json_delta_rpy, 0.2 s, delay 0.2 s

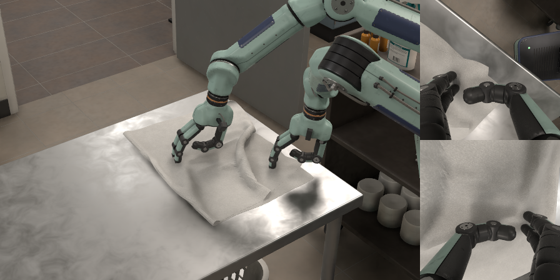R 776 -141 3, 19 10 -98, 88 41 22, 28, tips 0 29 136, 15 79 178, -15 80 178. L 493 -118 12, 11 -1 -99, -99 9 -11, 30, tips 0 -28 129, 15 -80 178, -15 -79 178. Camera 483 1478 1191, 14 -81 -57, -99 -17 0

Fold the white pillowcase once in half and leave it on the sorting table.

{"right": {"grip": 0.18}, "left": {"position": {"x": -11.8, "y": 0.0, "z": 0.4}, "grip": 0.18, "thumb": {"thumb_x": 0.0, "thumb_y": -0.6, "thumb_z": 2.9}}}
